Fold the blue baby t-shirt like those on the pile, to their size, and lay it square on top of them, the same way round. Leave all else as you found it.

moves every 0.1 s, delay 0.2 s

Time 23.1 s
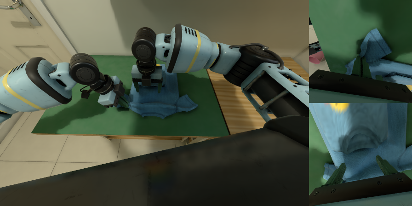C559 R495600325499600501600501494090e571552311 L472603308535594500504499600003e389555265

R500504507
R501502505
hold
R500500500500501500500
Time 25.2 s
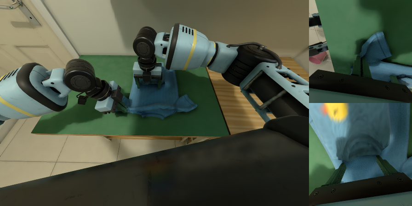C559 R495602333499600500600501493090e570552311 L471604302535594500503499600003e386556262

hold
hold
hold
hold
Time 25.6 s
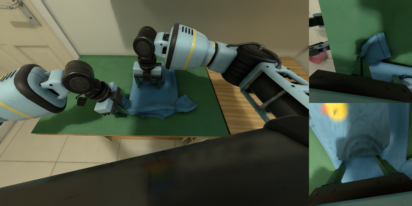C559 R495602334499600500600501493090e569552311 L471604301535594500503499600003e386556261

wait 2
L499500497
L499500494
L499500493
L498500492
L498500491
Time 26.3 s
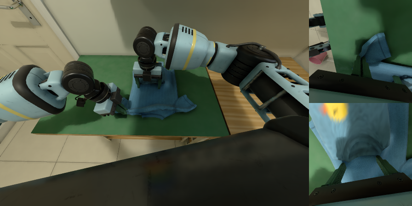C559 R495602334499600500600501493090e569552311 L471604299535594500503499600003e385556260

R500500501 L499500490
L500500490
L500500490e495497496
L499500491
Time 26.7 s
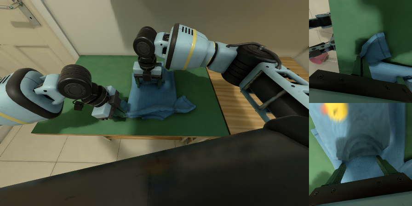C559 R495602334499600500600501493090e569552311 L470604296535594500503499600003e383556259

L499499491
L498500491
L498500492
L498500493
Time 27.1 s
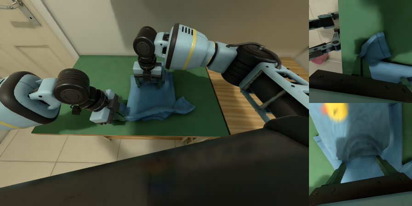C559 R495602334499600500600501493090e569552311 L470604292535594500503499600003e382556257

L498500494
L499501496
hold
hold
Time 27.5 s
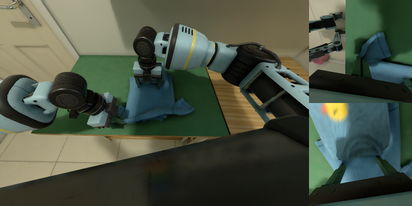C559 R495602334499600500600501493090e569552311 L469604289535594500503499600003e380556255

hold
L499500496
L499500493
L499499491
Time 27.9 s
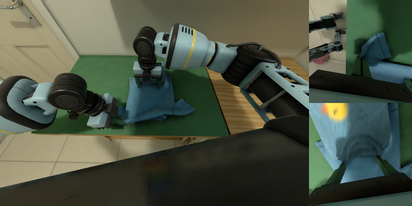C559 R495602334499600500600501493090e569552311 L469604288535594500504499600003e380556255

L498499490
L497499489
L497499489
L497500489
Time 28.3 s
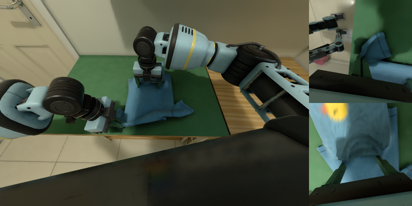C559 R495602334499600500600501493090e569552311 L468604284535594500503499600003e379556253

L497500489
L497500489
L497501488
L497501488
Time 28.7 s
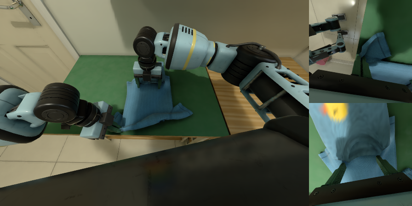C559 R495602334499600500600501493090e569552311 L467603279535594500504499600003e377556250

L498500490
L498499491
L498500492
hold
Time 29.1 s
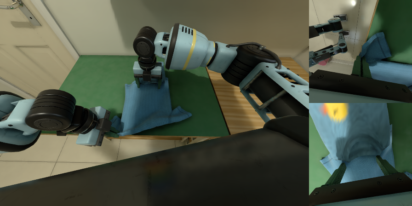C559 R495602334499600500600501493090e569552311 L466604275535594500504499600003e375556248

hold
hold
hold
hold
L499500498500500501500
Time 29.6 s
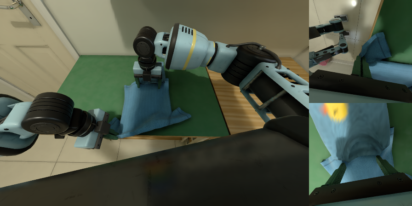C559 R495602334499600500600501493090e569552311 L466604273535594500504499600003e374556246

L498500497500500503500
L498500496500500505500
L497500496500500505500
L494500496500500505500
L493500496500500506500e501493504
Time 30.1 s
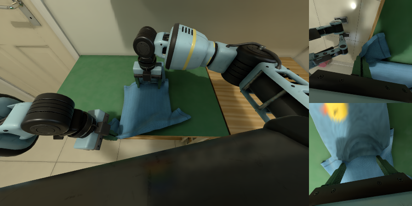C559 R495602334499600500600501493090e569552311 L465604272531595500503499600003e375556248

L491500496500500507500
L490499496499500507500
L488499495499500506500
L487500495500500506500
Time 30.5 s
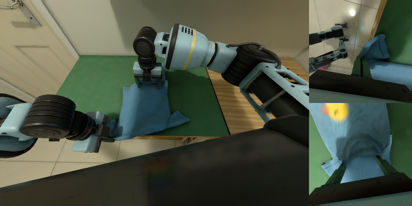C559 R495602334499600500600501493090e569552311 L462604271522597501503498600003e375554249

L486500496500500507500
L486499497500500507500
L486499497500500506500
L485500497500500505500
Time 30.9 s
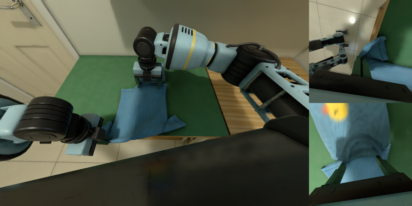C559 R495602334499600500600501493090e569552311 L457604269513599500503499600003e375552249

L484500498500500504500
L485499498500500504500
L485499498500500504500
L487500499500500503500
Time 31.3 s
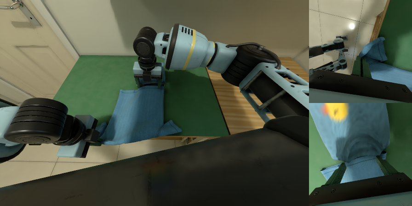C559 R495602334499600500600501493090e569552311 L450603268505600501504499600003e373550246

L492500499
L497500500
hold
L500500500
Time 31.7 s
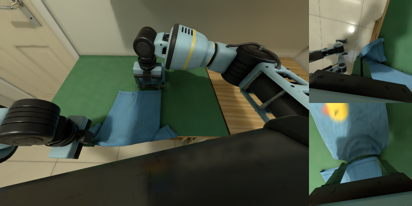C559 R495602334499600500600501493090e569552311 L445603267501600501504499600003e371549243

hold
hold
R498498492500500500460
R495496485500500500460
R491496487500500500460
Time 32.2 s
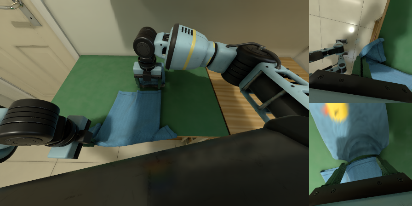C559 R495602333500600500600501493090e569552311 L445603267501600501504499600003e371549242

R486497493500501500470
R481497496
R477498497500501500500
R474498497500502500500
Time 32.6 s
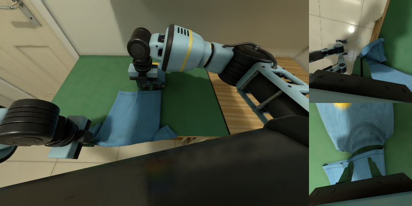C559 R490601329499600501600501492040e567552311 L445603267501600501504499600003e371549243

R472498497
R471498498500502500500
R472497499501502500500
R474499499501502500500
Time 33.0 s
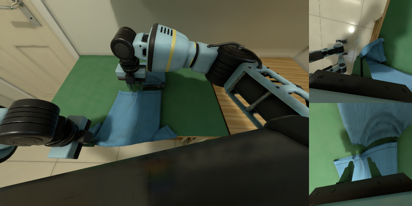C559 R479600327500600500600500490040e555551311 L445603267501600501504499600003e371549243

R476503499
R478506500
R479507501500501500500
R483507501
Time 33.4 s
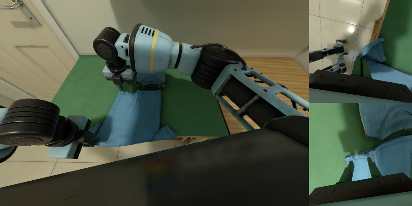C559 R467600327500600501599500488040e543550308 L445603267501600501504499600003e371549243

R487507501
R492505501
hold
hold
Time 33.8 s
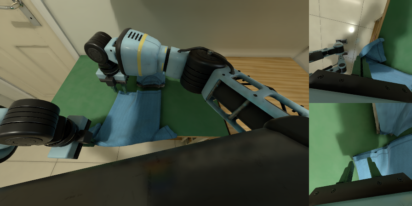C559 R461603328500600501599500487040e535551305 L445603267501600501504499600003e371549243

hold
R502502499
R503504499
R503506498e505500502
R503507497
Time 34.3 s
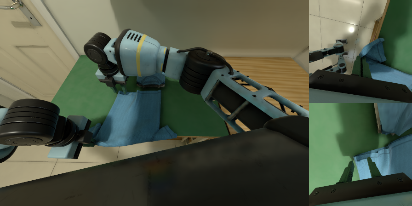C559 R460604327500600501599500487040e534551304 L445603267501600501504499600003e371549243

R502507498
R500507499
R499507500
R500506501
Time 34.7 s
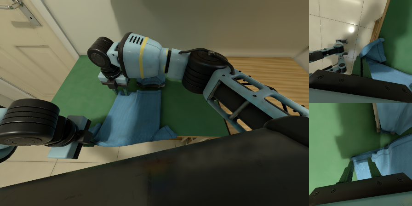C559 R462606327500600501599500487040e536552305 L445603267501600501504499600003e371549242

hold
hold
hold
R500502500
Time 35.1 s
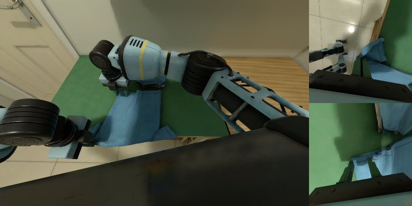C559 R462608327500600501599500487040e536553305 L445603267501600501504499600003e371549243

R500502500500500500490
R499502500500500500490
R498502500500500500490
R499502500500500500496
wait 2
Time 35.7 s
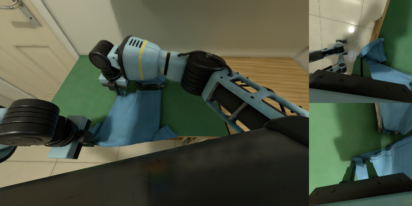C559 R461608327500600501599500487029e535553305 L445603267501600501504499600003e371549243

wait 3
R499502500500500501490
R498502500500500501490
R499502500500500500490
R499502500
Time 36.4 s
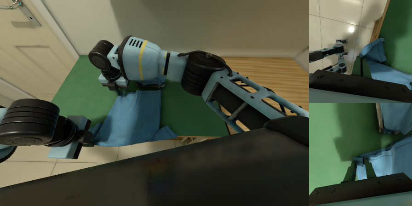C559 R461608327500600501599501487018e535553305 L445603267501600501504499600003e371549243

R500502500500500500497
hold
R500502500
hold
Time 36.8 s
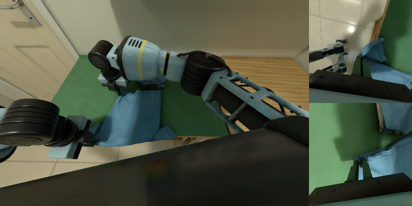C559 R461608327500600501599500487013e535553304 L445603267501600501504499600003e371549243

hold
R499502500499500500494
R498502500499500500494
R499503500500501500495
hold
R500502500500500500500
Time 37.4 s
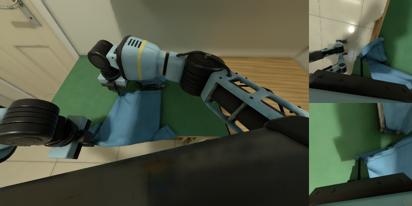C559 R460608327500600501599500487004e534553304 L445603267501600501504499600003e371549243

hold
hold
hold
R501496499500503500500 L495495501500503500500
R502490498500506500500 L491490502500507500500
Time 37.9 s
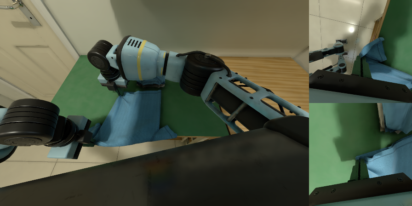C559 R460608327500600501599500486003e534553304 L445603267501600501504499600003e371549243

R503485497500507500500 L489487502500508500500
R504483497500508500500 L488486502500508501500
R505483497500509500500 L488485504500509501500
R504483497500509500500 L488484505500510500500e495487490
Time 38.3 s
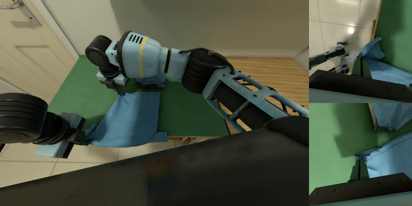C559 R461604326500600501598501478002e536552305 L441599268501600501513499599003e369547239

R504482497500510500500 L488484505500510500500
R503481496501510500500 L487484504501511500500
R503481496501510500500 L486483505501511500500
R503480495501511500500 L486483507501511500500
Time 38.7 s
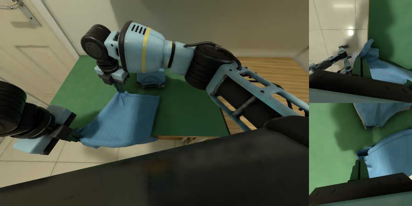C559 R463596324500600502593501464002e538549306 L435592270501600501528499596003e366542235

R504480495501512500500 L486482508501512500500
R504480495501512500500e503489502 L486482508501513501500
R504480494501512500500e503487502 L486481510502513501500
R504481494502512500500e503487502 L486481511502513501500
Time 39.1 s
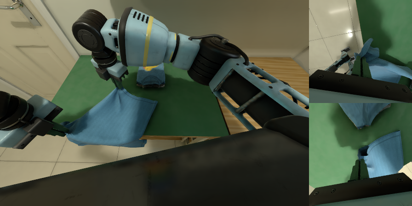C559 R465587322500600504586502448002e540545307 L429584273501600503545497589003e364539230

R503481495502512500500e503485501 L485481510502513501500
R503481495502512500500e503480501 L485481510503513501500
R502480493502513501500e503480500 L485483510503514501500
R501480492503513501500e501480499 L485484510503514501500
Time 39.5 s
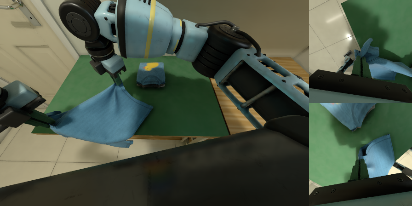C559 R466578320500600507575504434003e541539308 L423575277501600506562495579003e364536227

R500480492503513501500e501477499 L485483512503514501500
R499483492503513501500e500482498 L486484512503514501500e500499499
R499481492503513501500e499486498 L487483513504513502500e501493498
R500481491503512502500e501482497 L487484514504513502500
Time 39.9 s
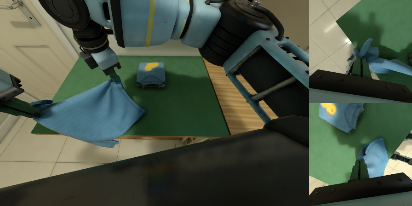C559 R467569316501599511560508420003e542528308 L416567282501600509577493563003e363534224

R501486491504512502500e503481497 L488487513504513502500
R500486492504512502500e501481496 L489486513504513502500
R499488492503512502500 L490487513504513502500
R498487491504512502500 L491488513504512502500
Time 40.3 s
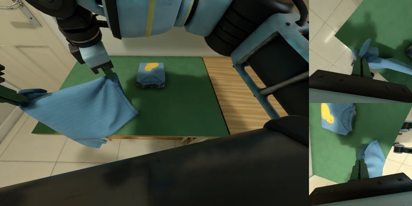C559 R467562313501599517543515411003e542522307 L410561288501599515588492546003e363532224

R498488491504512502500 L492489512505512503500
R497488491504511502500 L492489512505512503500
R497490492504510502500e497485494 L492491512504511503500
R497491493504510502500e498479492 L493493511504510502500
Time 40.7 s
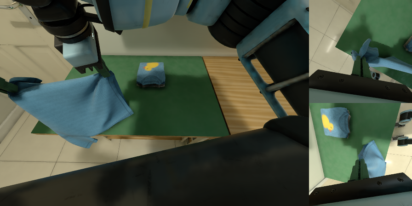C559 R466557309501598522526521406003e541516305 L406556293501598522596493528003e363532225

R497492494504509502500e498481492 L494494511505510502500
R497493493504509503500e497488494 L494494510505510503500
R497495493504508503500e496494496 L495495509504509503500
R496496494504508502500 L495495509504508503500
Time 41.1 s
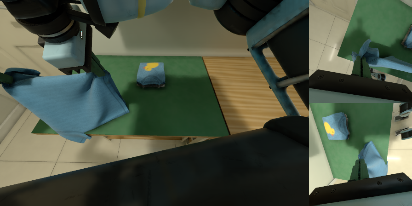C559 R464553306502596528512528405003e540509302 L403553298502596528599495512003e363531225

R496497494503507502500 L495496509503507502500
R497497494503506502500 L496498508503507502500
R499498496502504502500 L498499506
L499499502
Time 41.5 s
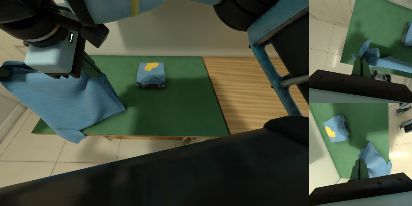C559 R463551303502594533499533406003e538507300 L401551302502595532600498500003e364531225

R500500500500500500500
hold
hold
hold
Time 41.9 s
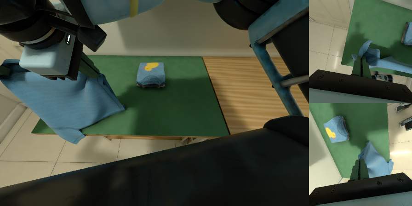C559 R463551302501594534497534406003e537506299 L401551303501594533600499498003e364532226

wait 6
R501500500 L501500500 B500501500
R502500500 L502500499 B500502499
R502500500 L502500499 B501503499
R502500500 L502500499 B501503498
R503500500 L503500499 B501504498
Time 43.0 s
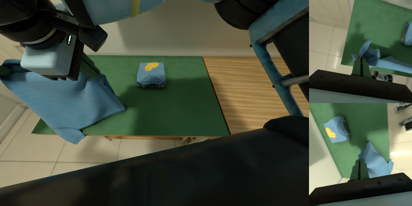C559 R463551302501594534497534406003e538506300 L401551303501594533600499498003e364532226

R504500500 L504500499 B501505498
R504500499500499500500 L504500498500500500500 B501506498
R505500499 L504500498 B501507497
R505500499 L505500498500499500500 B501508497
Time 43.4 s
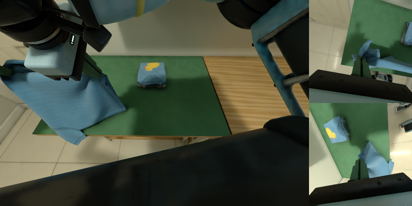C559 R465551302501594534497534406003e539506300 L403551303501594533600499498003e364531226

R506500499 L506500498 B501508496
R506500499500499500500 L506500497 B501509496
R507500500 L508500497500499500500 B502509496
R507500499 L507500497 B502510496
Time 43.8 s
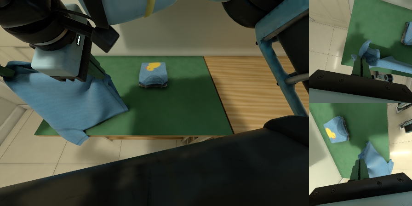C559 R467551301501594534498534406003e541506301 L405551302501594534600499499003e364531226

R508500500500499500500 L508500498 B502511495
R508500499 L508500497500499500500 B502512495
R509500499500499499500 L508500497 B502512495
R509500499500499499500 L509500497 B502513495
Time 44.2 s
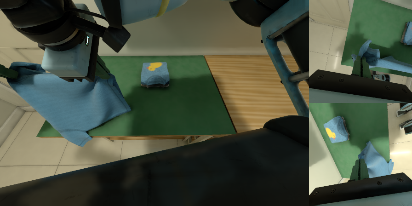C559 R470551301500594534500534406003e545506302 L409551300501594534600499501003e365531227

R509500499500499500500 L510500496500499500500 B502513494
R510500499500499500500 L510500496 B502514494
R511500499500499500500 L511500497500499500500 B503514494
R511500499500499500500 L511500497 B503515493
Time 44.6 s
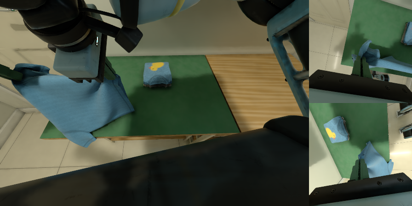C559 R474551301500594534502534406003e548506303 L413551299500594534600499503003e365531229

R510500500500499500500e511497501 L510500497499499500500 B503515493
R511500500500499500500 L511500496499499500500 B503515493
R511500499500499500500 L512500495500499500500 B503516494
R512500499500499500500 L512500496500499500500 B502516493
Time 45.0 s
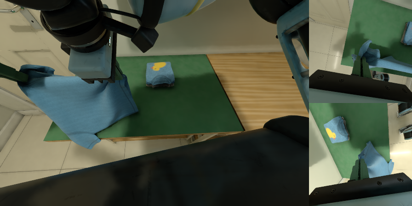C559 R479551300499594535503535406003e553506304 L417551297499594533600499505003e366530231

R511500499500498499500 L511500497500498500500e503495506 B502516493
R512499499 L512500496e502494504 B503517493
R512500499500499500500 L512500496500499500500 B503517493
R511500500500499500500 L511500497500499500500 B503517493
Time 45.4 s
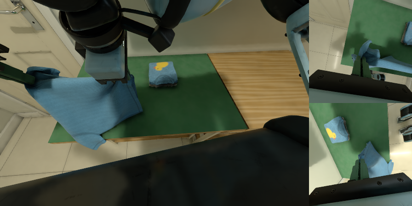C559 R484551300499594535506535406003e558506305 L423551296498594533600499507003e368529234

R512500500500499500500 L513500497500499500500 B503517493
R513500500500499500500 L513500497500499500500 B503517493
R512500500500498500500 L512500497500499500500 B503516492
R512500500 L513500496500499500500 B503517492
